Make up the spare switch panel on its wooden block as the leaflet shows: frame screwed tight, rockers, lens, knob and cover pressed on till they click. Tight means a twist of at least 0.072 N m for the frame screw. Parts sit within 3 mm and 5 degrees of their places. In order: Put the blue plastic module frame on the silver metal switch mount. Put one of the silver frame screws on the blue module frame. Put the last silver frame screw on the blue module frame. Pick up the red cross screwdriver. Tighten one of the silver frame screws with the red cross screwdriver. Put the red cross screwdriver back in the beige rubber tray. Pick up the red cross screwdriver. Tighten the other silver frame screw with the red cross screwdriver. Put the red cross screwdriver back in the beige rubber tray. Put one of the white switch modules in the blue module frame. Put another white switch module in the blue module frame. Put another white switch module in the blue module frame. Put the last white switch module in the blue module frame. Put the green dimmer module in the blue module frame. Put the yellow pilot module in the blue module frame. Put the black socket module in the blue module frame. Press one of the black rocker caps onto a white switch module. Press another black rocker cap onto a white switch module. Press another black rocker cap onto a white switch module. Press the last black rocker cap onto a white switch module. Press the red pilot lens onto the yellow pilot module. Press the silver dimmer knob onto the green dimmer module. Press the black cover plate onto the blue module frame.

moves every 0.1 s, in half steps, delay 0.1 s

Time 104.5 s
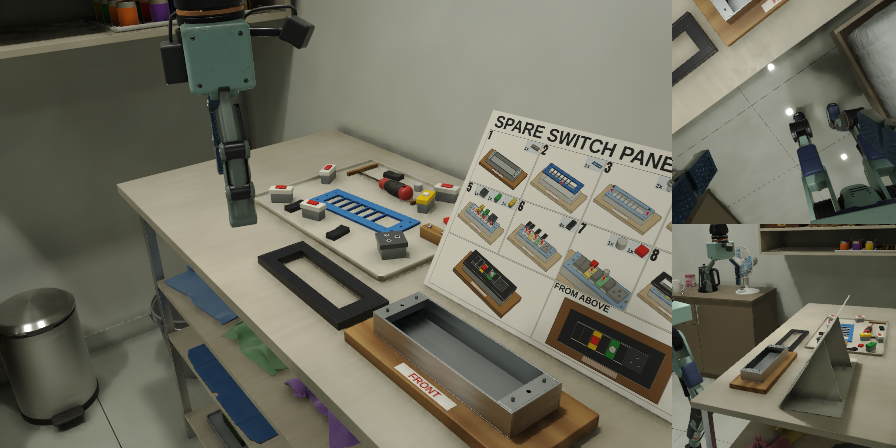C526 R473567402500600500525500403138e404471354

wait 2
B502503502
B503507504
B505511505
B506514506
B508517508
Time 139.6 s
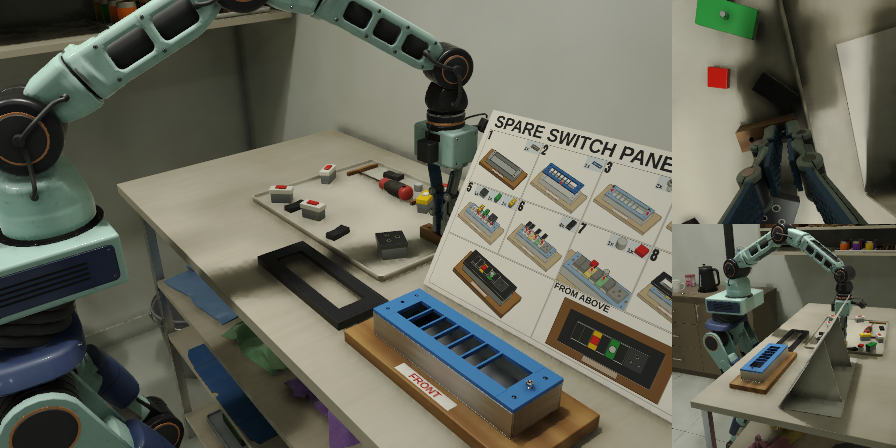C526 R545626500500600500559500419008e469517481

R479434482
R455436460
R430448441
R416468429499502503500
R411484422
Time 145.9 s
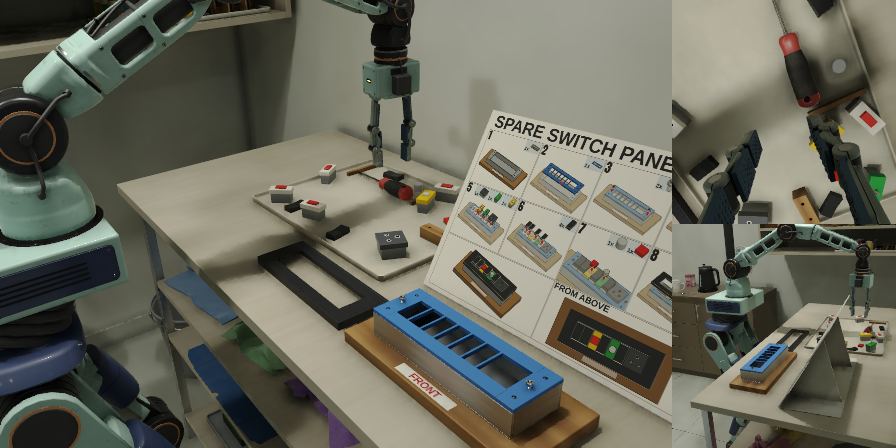C526 R527610548499600499589501545052e461514493

R519548538
R509546516501498497500
R504524505
hold
hold
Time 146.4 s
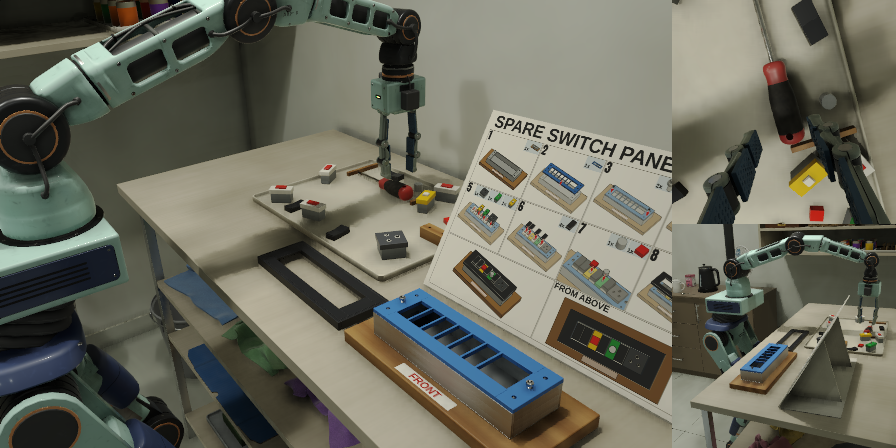C526 R530619556500600499586501551052e465529501

R502500499
hold
R502504499506500504495
R504510499521498512500
R507516496533498519500
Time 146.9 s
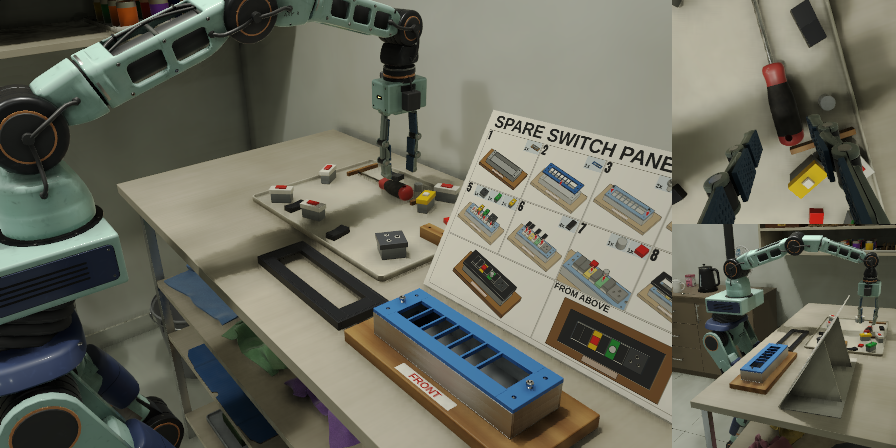C526 R531620556498600503586501551048e466529500

R510518492538498521500
R509520495537498522500
R507520496532500519500
R505520496524500515500
R503520497513500506500
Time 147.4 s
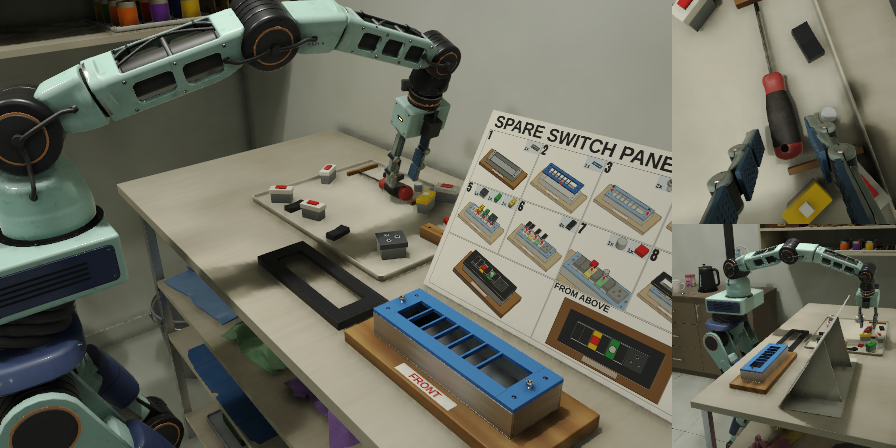C526 R533625555480592533585500552047e475536486

R502524499
R499524503
R500522500500500500500
hold
R500502500500500500476
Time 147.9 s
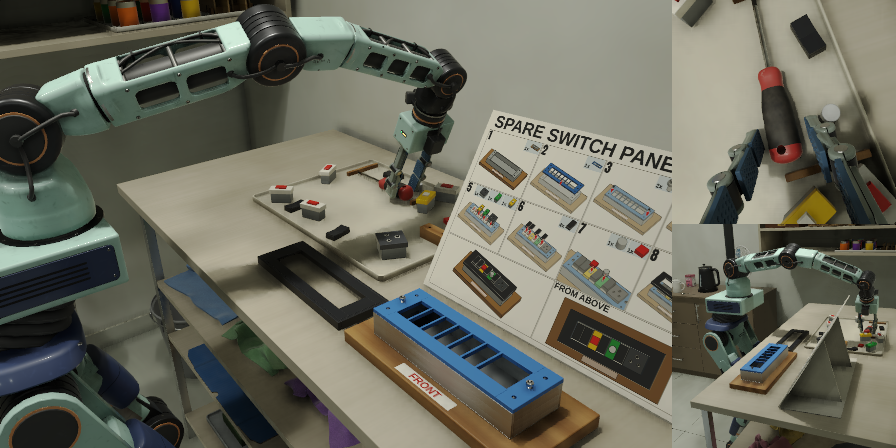C526 R533631555478591536585500552047e477542484

hold
hold
hold
hold
hold
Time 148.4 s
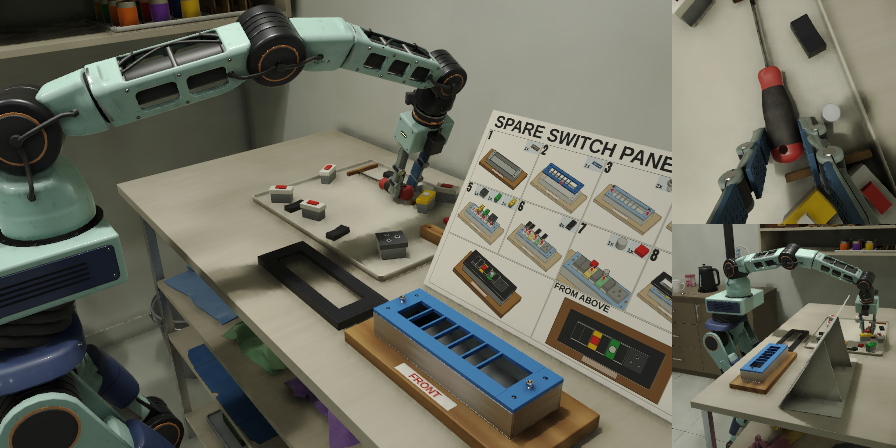C526 R533631555478591536585500552032e477542484

hold
hold
R500466500492500496500
R498432501484500490500
R496412499476500485500
R494412496471500482500
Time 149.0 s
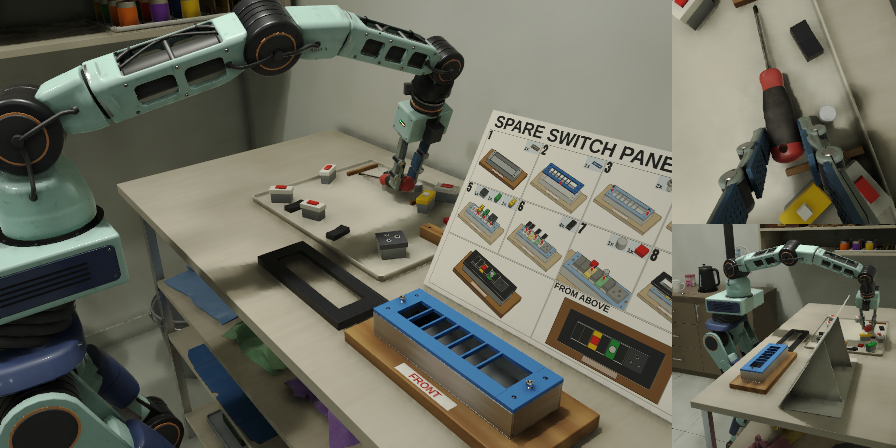C526 R533624555481593531585500552032e475536486

R494414489467500481500
R495418485464500480500
R496426480462500479500
R494434477459500478500
R493442473458500476500
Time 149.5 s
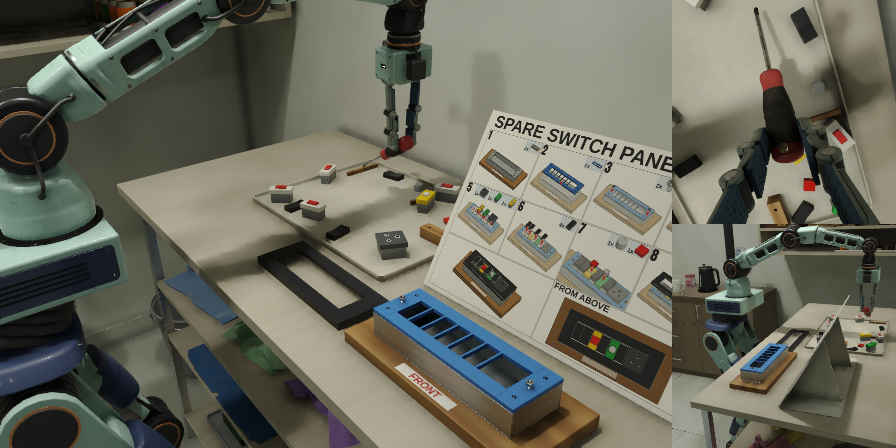C526 R532602551500600501585500552032e464520496

R493444471458500474500
R493450473458500474500
R496458474458500476500
R495466478459502478500
R496472482461502477500
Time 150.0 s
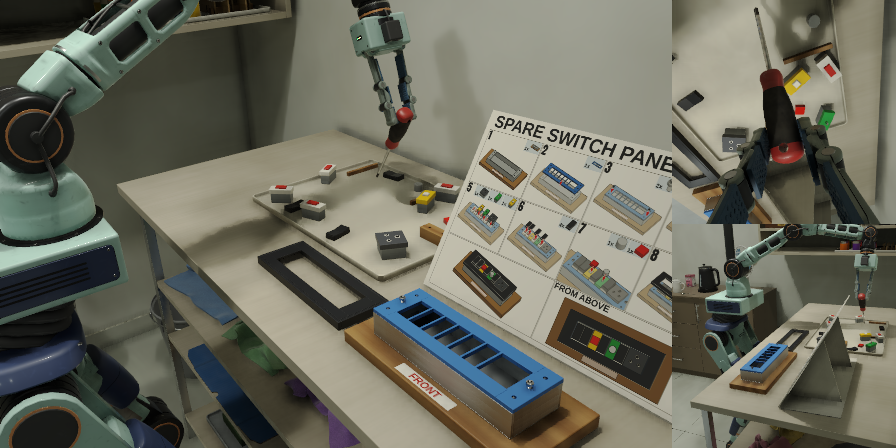C526 R530587544523591464585499553032e452515508

R498480486464500480500
R497486490469500483500
R497490497476500485500
R497496499479500488500
R500522500487500494500
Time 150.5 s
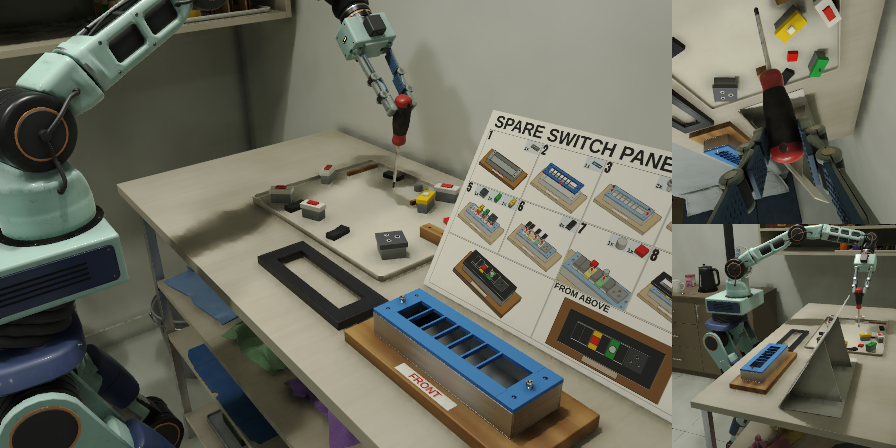C526 R530581541537570439585500552032e445520518

R502548499
R500552500
R498542501
R498524501
hold
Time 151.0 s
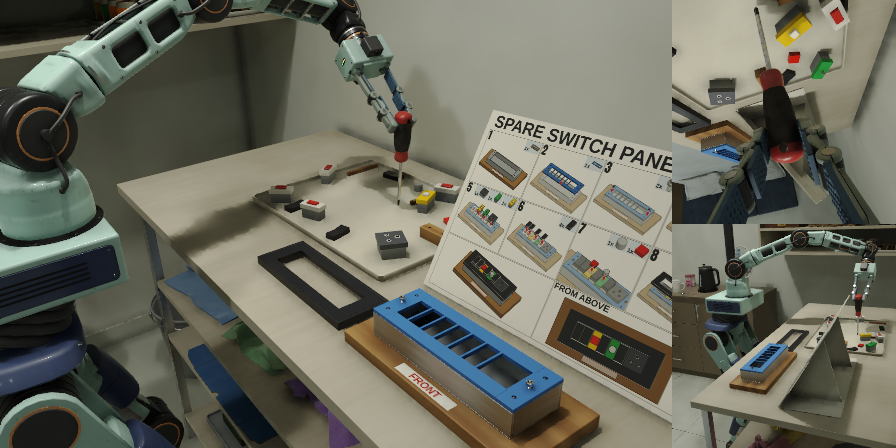C526 R530591541539565435585500552032e445526522

hold
R501504502
R501508502
R501512502
R501500502
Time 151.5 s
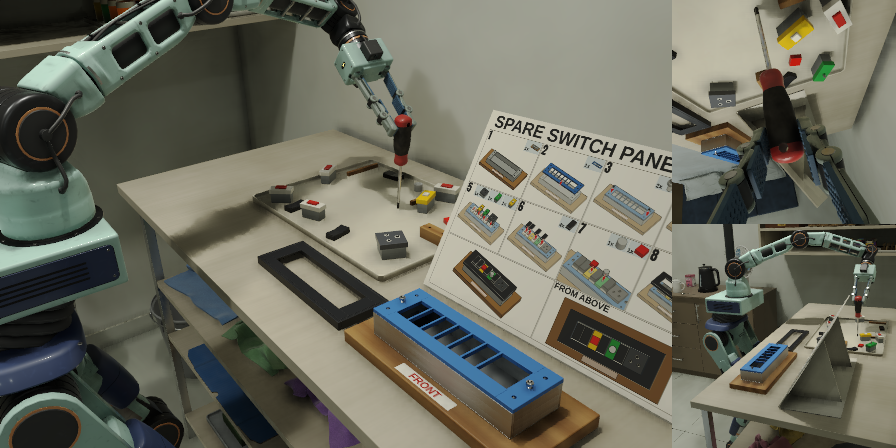C526 R529592541540565435585500552032e445526522

hold
hold
hold
hold
hold
R500500500502500499508
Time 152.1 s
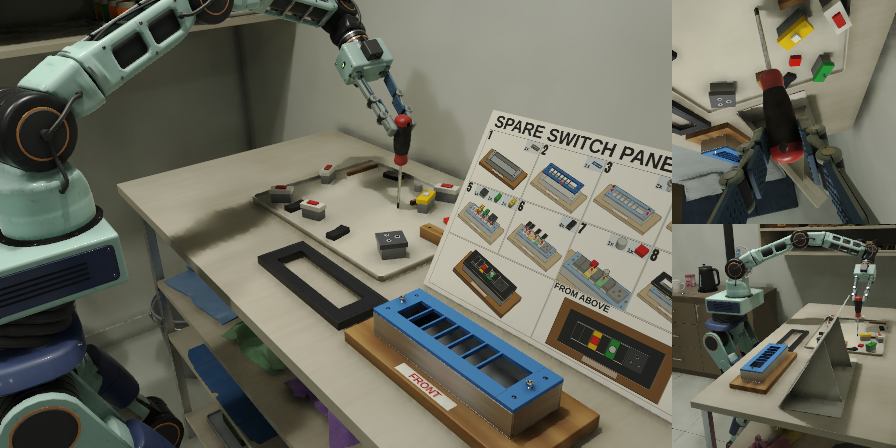C526 R529592541539565435585500552032e445526522

hold
R500502500
R500504500
R501504502503500501500
R501504502508500504500
R499502504513500508500
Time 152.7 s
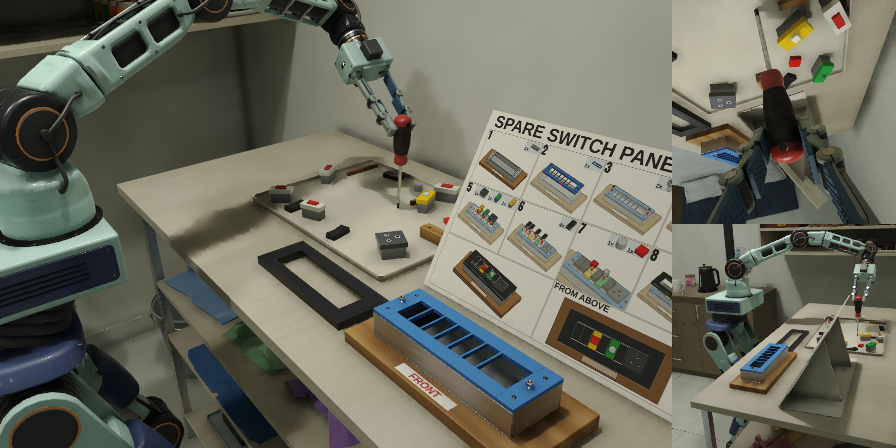C526 R529591541539566436585500552032e445526521

R497502505516500511500
R497502505521500512500
R496502506523500513500
R496502506524500515500
R496502508525500517500
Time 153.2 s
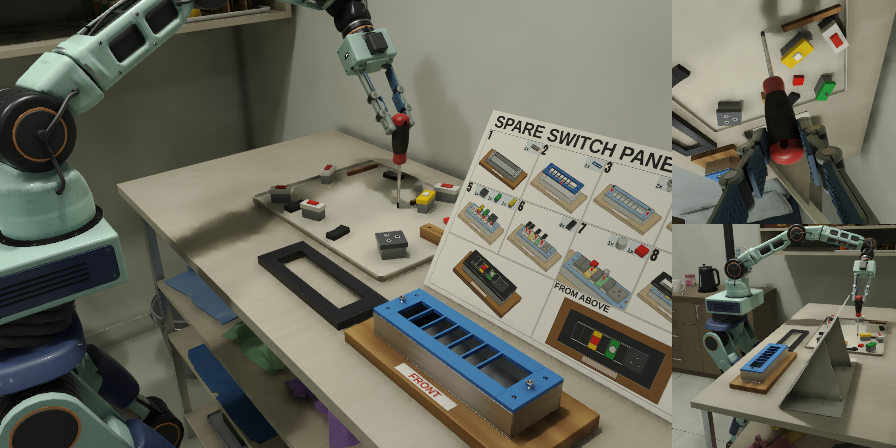C526 R529591542533579448585499552032e447519515

R496502508527500519500
R496504508529500518500
R496506508529500518500
R494506508527498519500
R496508508527498519500
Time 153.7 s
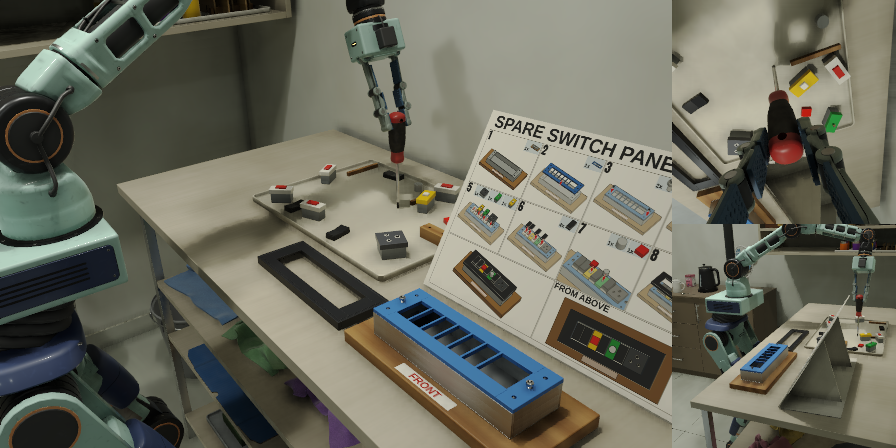C526 R528591544519593470585499552031e452512505

R497508505526500517500
R497508503524500515500
R497508505521500514500
R499508504519500513500
R499510503516500511500
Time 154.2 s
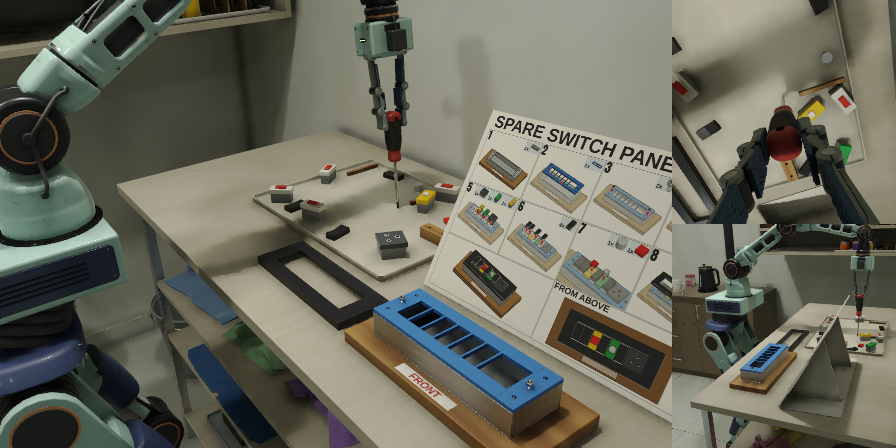C526 R526591546506599492585499552032e456508496

R498508501511500509500
R499508498506500504490
hold
hold
hold
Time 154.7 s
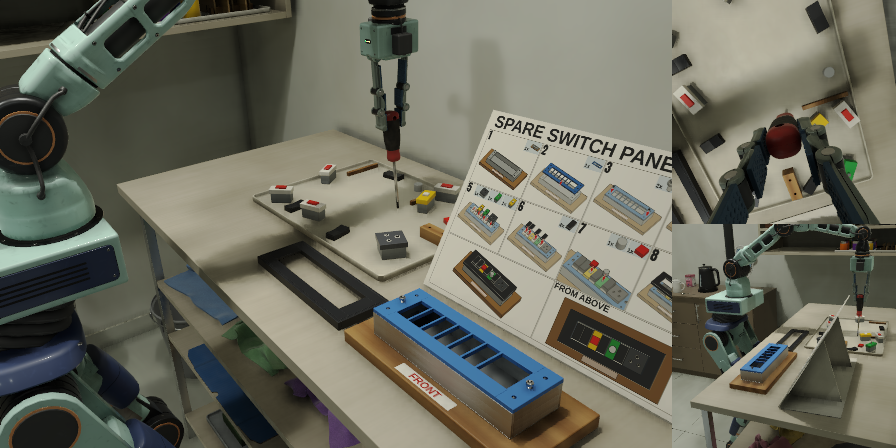C526 R526591547500600501585499552031e458508491

hold
hold
R502506499498500501507
R501504497
R506504492
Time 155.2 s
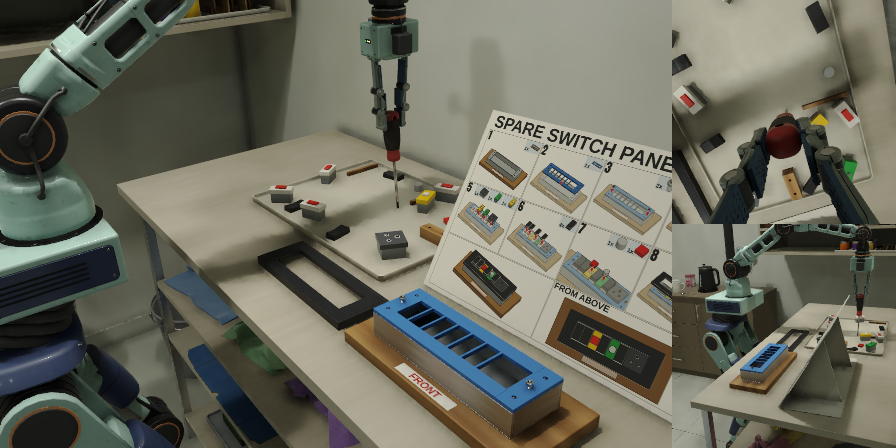C526 R526591547500600500585500552031e458508492

R510504484500500500500
R512506479
R510506480
R506508487
R504508492
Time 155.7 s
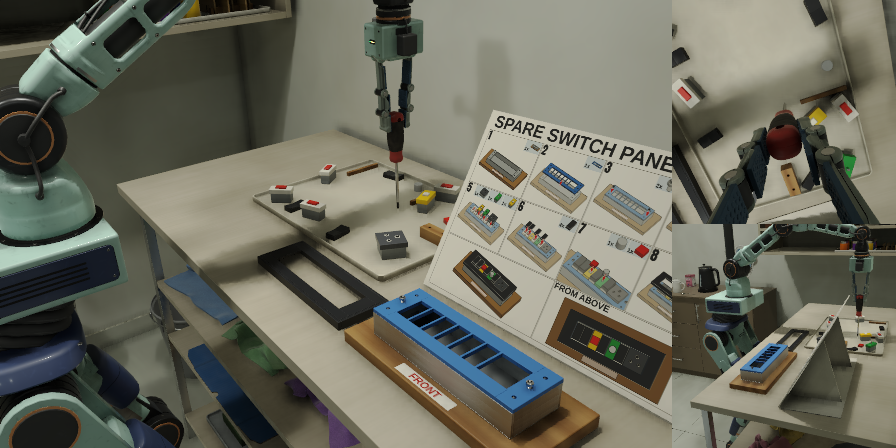C526 R528591543500600502585499552031e459508490

hold
R501508497498500501490
hold
hold
R501508497
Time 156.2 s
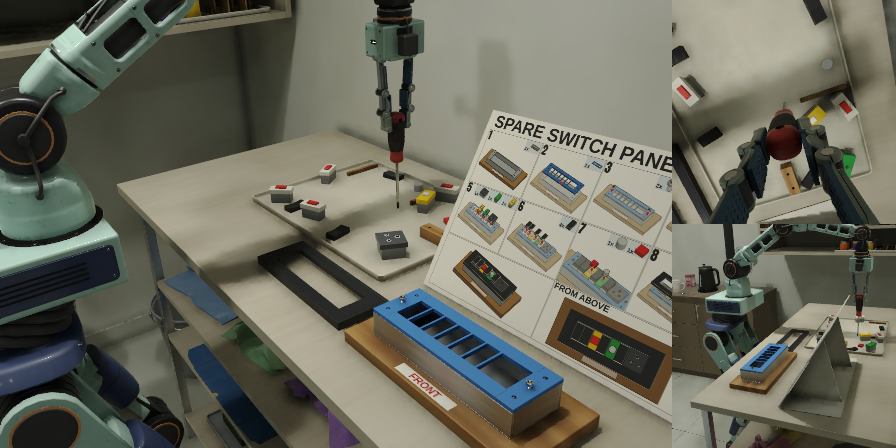C526 R528591543500600501585500552031e459508490

hold
hold
R501482497
R501452496
R497422484
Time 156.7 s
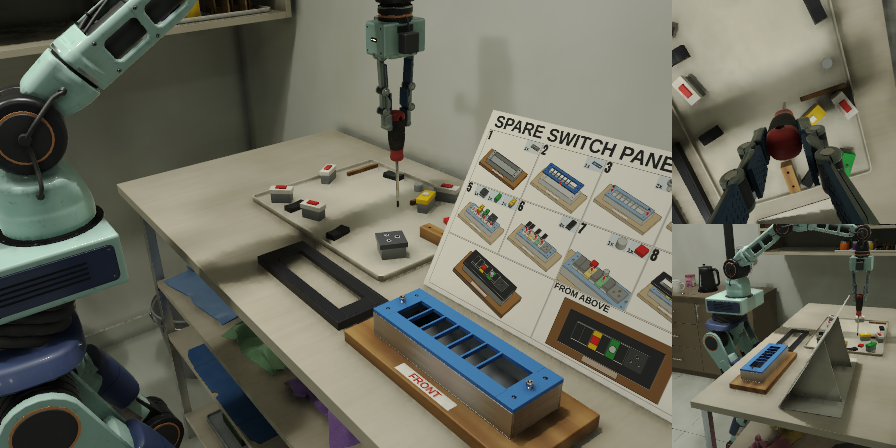C526 R528588543499600501585500552031e459508490

R495414466
R495426432499498498500
R490446404
R488468386500498500500
R488486380499496503500
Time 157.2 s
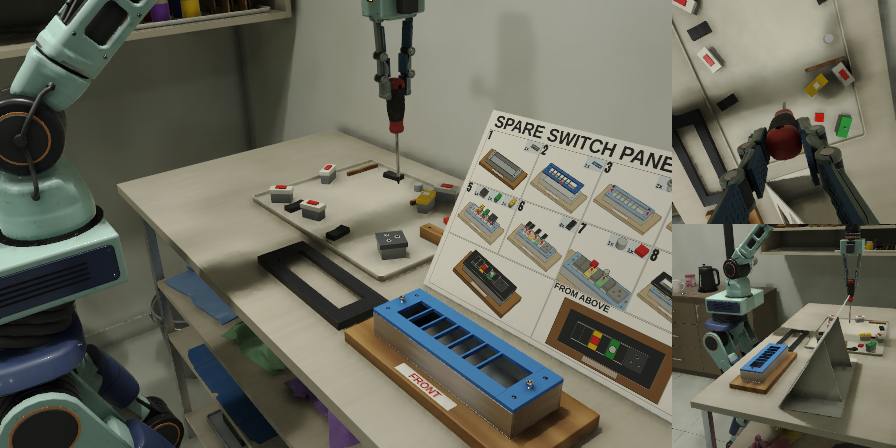C526 R527570527501600501585499553031e453497481

R487498378
R487500378498498501500
R487500376498496501500
R487500378
R487500378498498501500
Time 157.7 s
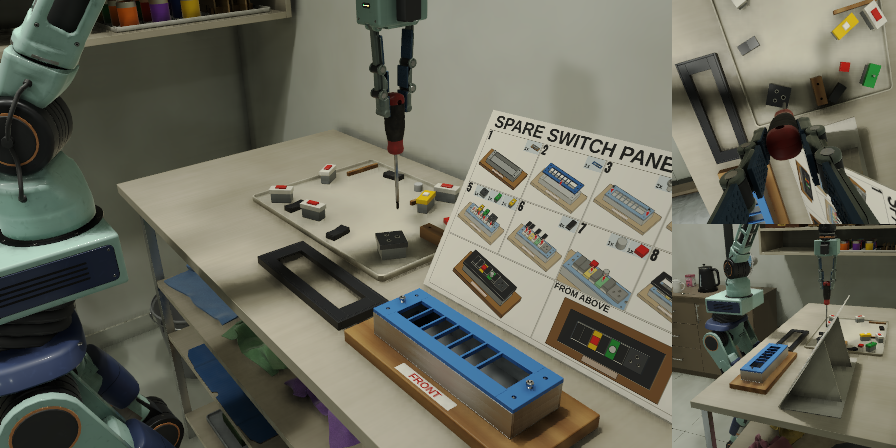C526 R523569493500600501583499556031e443485464

R487500378498498501500
R487500376498496501500
R489500375
R489500377500498500500
R488500380500498500500
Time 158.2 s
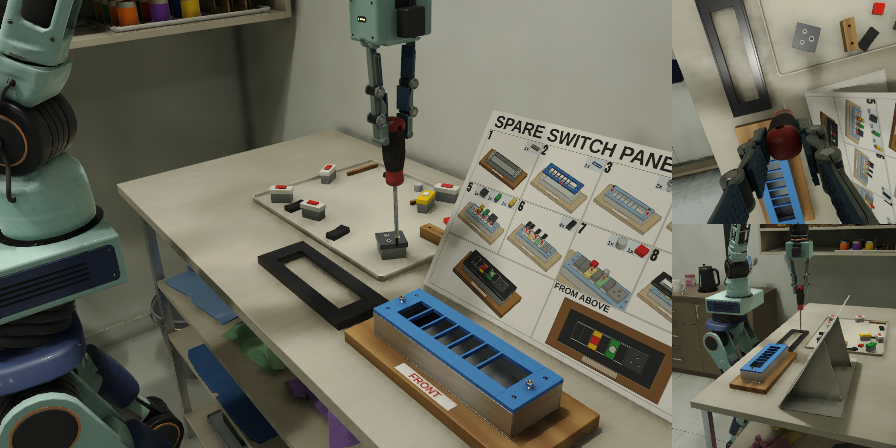C526 R520569459500600501582499558031e435480453

R488502386498496501500
R489504396
R492508423
R495512447
R498510475
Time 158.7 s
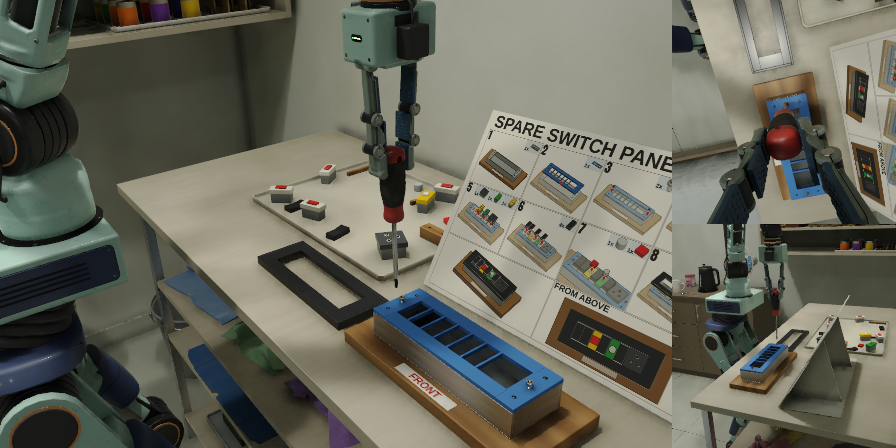C526 R517571433500600501581500559031e433479445

R500504494
hold
hold
hold
R503498503
R506498506
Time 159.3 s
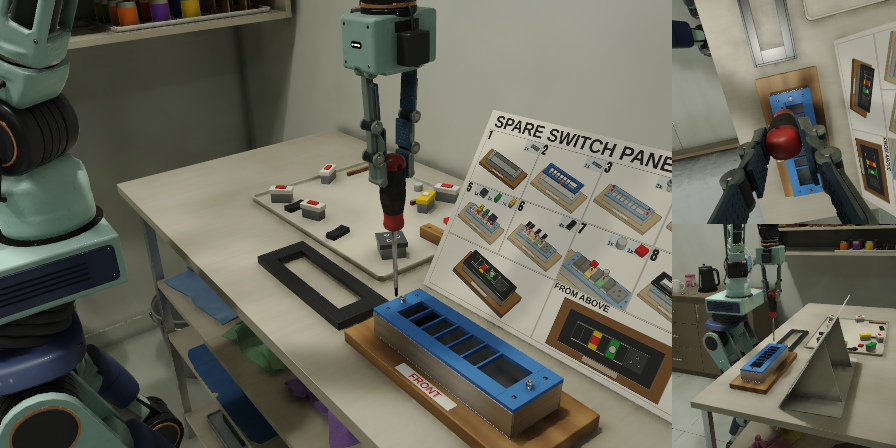C526 R517572431500600500581500559031e433480444

R509498508
R509500508
R509500508
R506500506
R503500503
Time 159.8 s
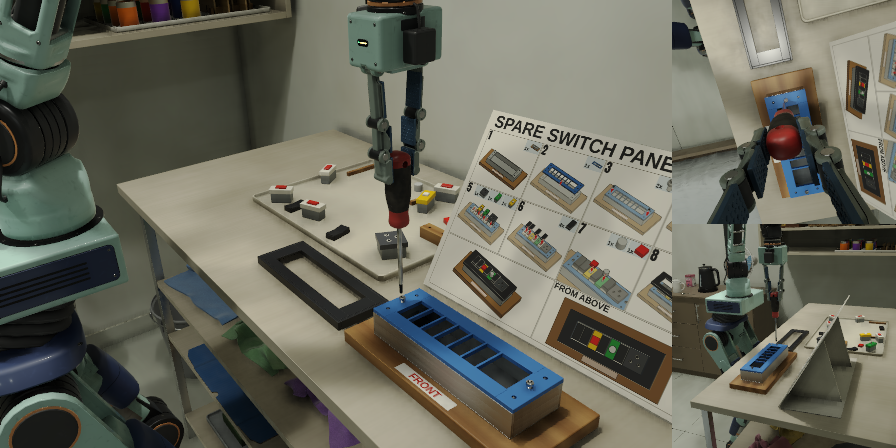C526 R519572433500600500581500559031e435481444

hold
R500502500
R500506500
R500508500
R499510498
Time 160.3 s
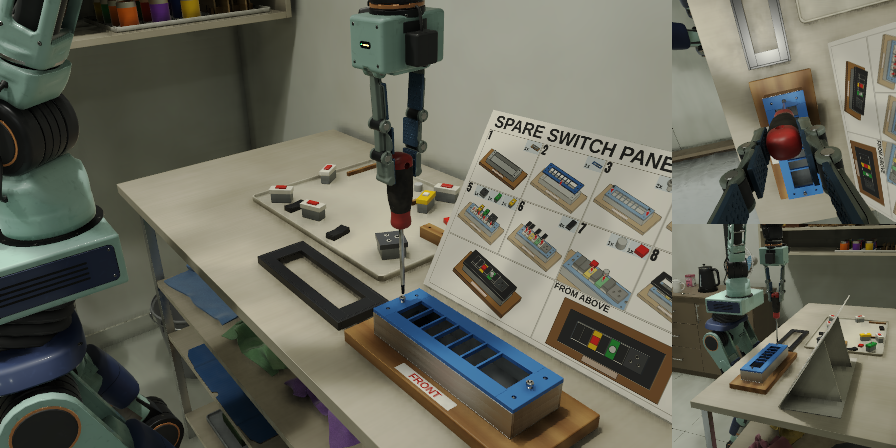C526 R520573433500600500581500559031e435481444

R499512498
R500512500
R500498500
hold
hold
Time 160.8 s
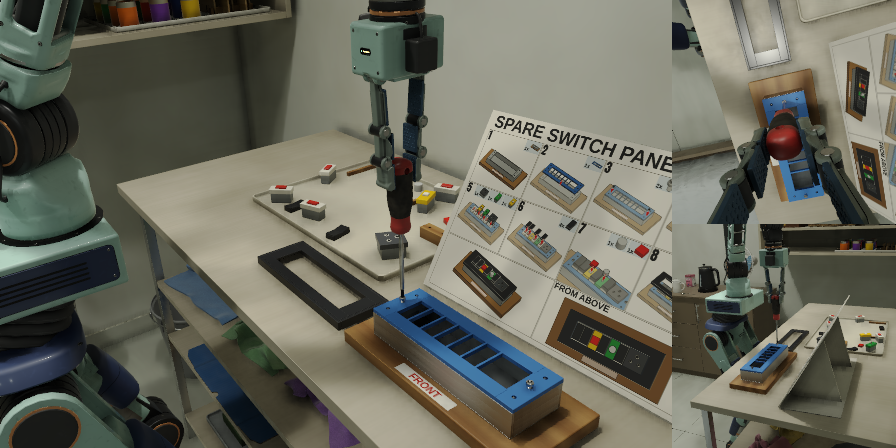C526 R520574433500600501581500559031e435481444

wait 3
R502502499
R502504499500506500500
R503504501500548500500
R504502501499592498500
R506502500500612500500
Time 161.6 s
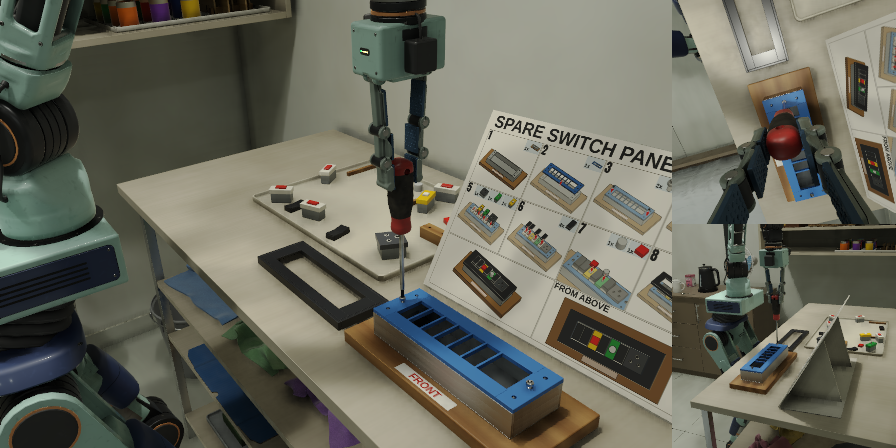C526 R520574433500600501589500546031e436481445

R506502500500616500500
R506502500500616500500
R506502498500606500500
R504502499500566500500
R502502499500526500500
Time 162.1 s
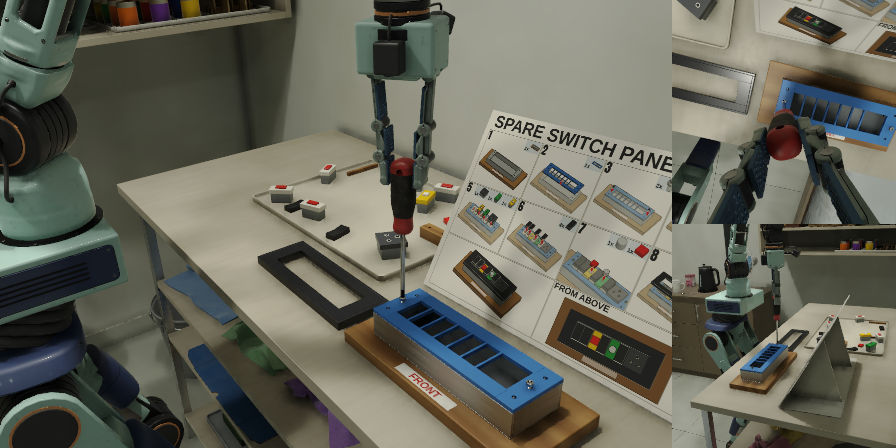C526 R521574433500600500585500447031e438482449

hold
hold
R502504499500548500500
R501504497500596500500
R501504497500614500500
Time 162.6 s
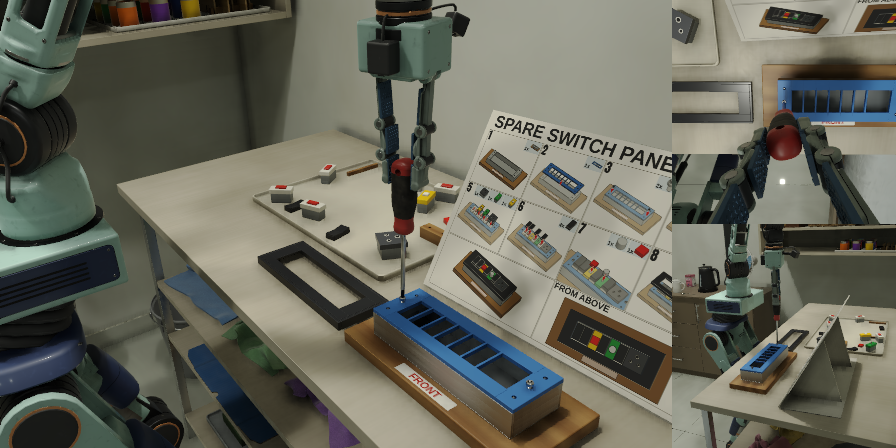C526 R522574433500600500569500427031e438482450

R501506496500616500500
R501506496502616499500
R499506496502616499500
R497506497502616499500
R497506499503616501500
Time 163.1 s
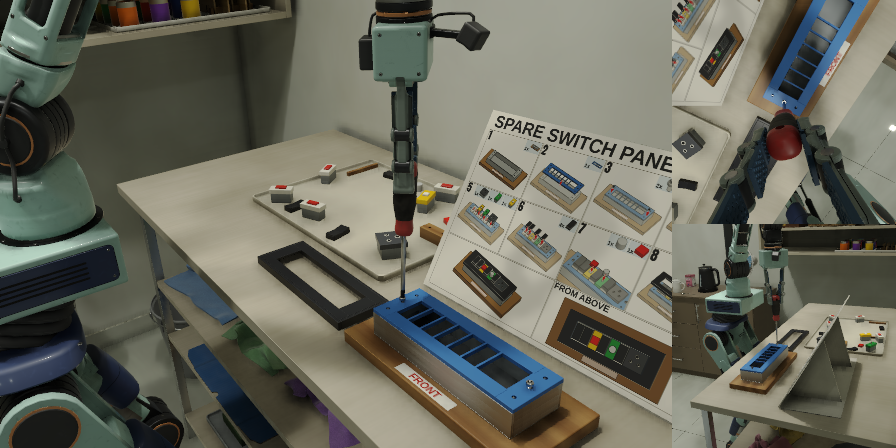C526 R522574431500600500468500405031e439482455

R497506499503616501500
R496506501501616502500
R494506502500616500500
R494506502502616499500
R495508504502618499500
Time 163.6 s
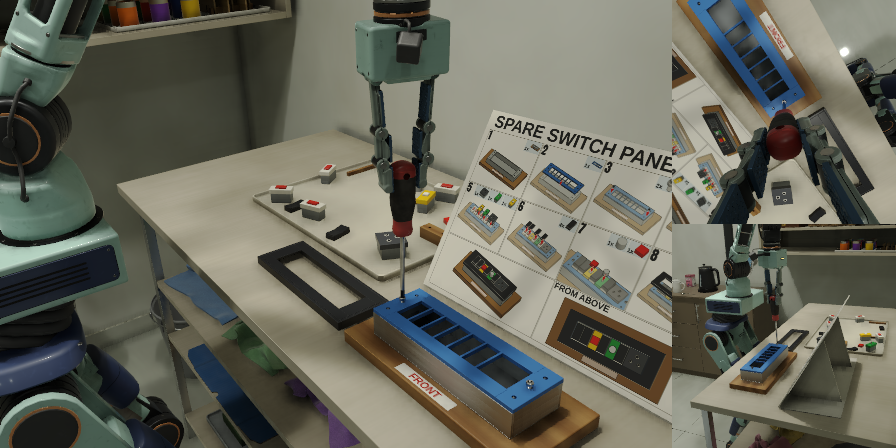C526 R520574430500600499401500484031e440483460

R496508506502618499500
R496508508500616500500
R498506507501608502500
R499500504503568501500
R501492502502518499500
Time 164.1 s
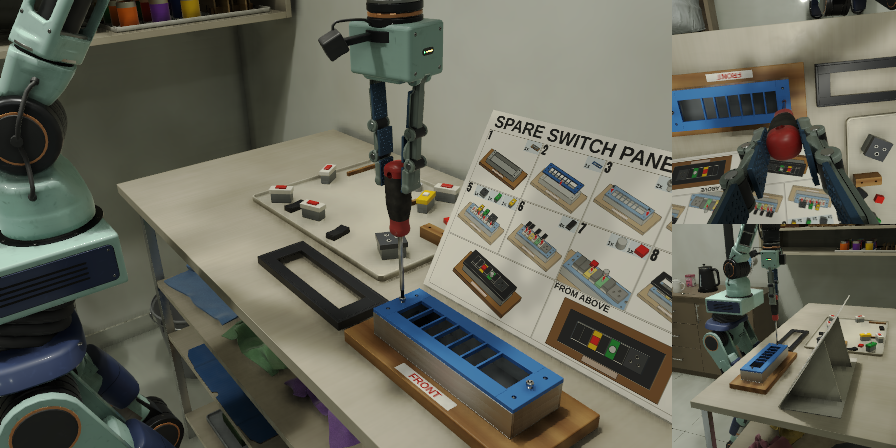C526 R519574431500600500438500579031e441484466

R500490500502456499500
R503492497502408499500
R504498494499388498500
R505500496499386498500
R504498499499384498500
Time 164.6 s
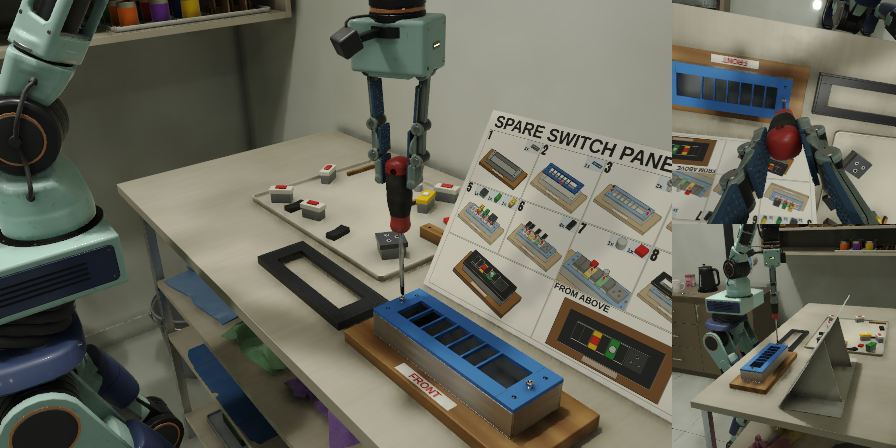C526 R520573431500600500410500544031e440483463

R506498498500384500500
R506500500500386500500
R504500501500384500500
R505498503499384498500
R503498503499384498500
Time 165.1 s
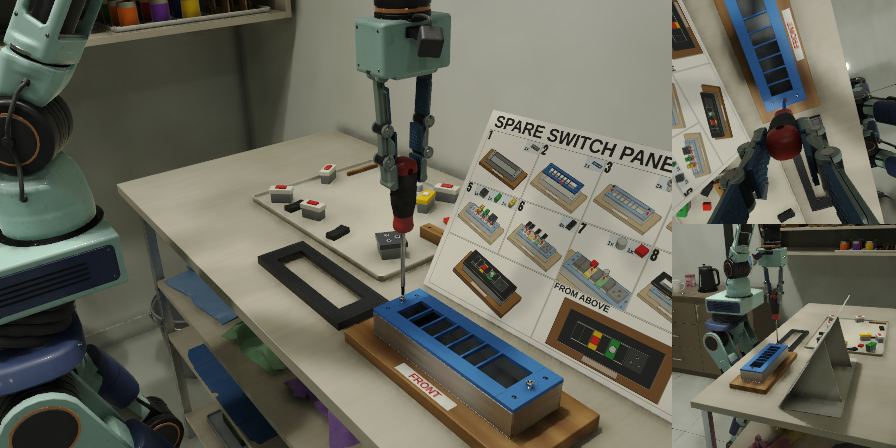C526 R521573431500600500419500441031e440482457

R503500503500384500500
R502500506500384500500
R502500506500384500500
R500498506500384500500
R497498505500386500500
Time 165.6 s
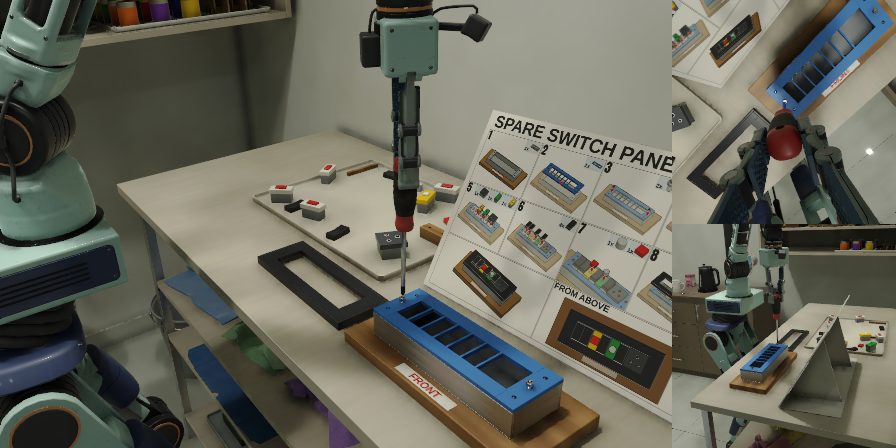C526 R522573432500600500516500401031e439482453

R497498503499384498500
R495500504499384498500
R495500504500386500500
R495500504500384500500
R496500501500384500500
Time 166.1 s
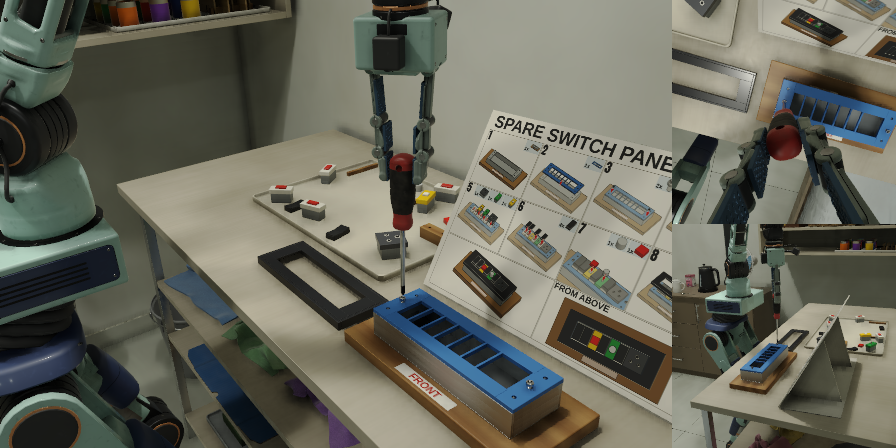C526 R521573433500600500595500468031e437481449

R496500499500384500500
R495498497500392500500
R496498499500434500500
R497498499500474500500
R500500500
